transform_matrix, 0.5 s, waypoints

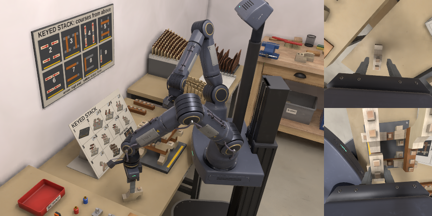R 284 -56 207, 1 0 -100, 91 -41 1, 29. L 463 287 83, 0 0 -100, 31 -95 0, 52. Base. Camera 370 1317 1105, -2 -86 -52, -100 -2 6
right matrix: 0.412 0.911 0.006 0.284 0.911 -0.412 0.000 -0.056 0.003 0.006 -1.000 0.207; gripper: 0.029
left matrix: 0.951 0.308 0.000 0.463 0.308 -0.951 -0.002 0.287 -0.001 0.002 -1.000 0.083; gripper: 0.052
base: 0.000 0.000 0.000

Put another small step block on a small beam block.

right matrix: 0.412 0.911 0.008 0.283 0.911 -0.412 0.001 -0.058 0.005 0.007 -1.000 0.207; gripper: 0.000
left matrix: 0.947 0.322 0.001 0.462 0.322 -0.947 0.000 0.286 0.001 0.000 -1.000 0.083
base: 0.000 0.000 0.001
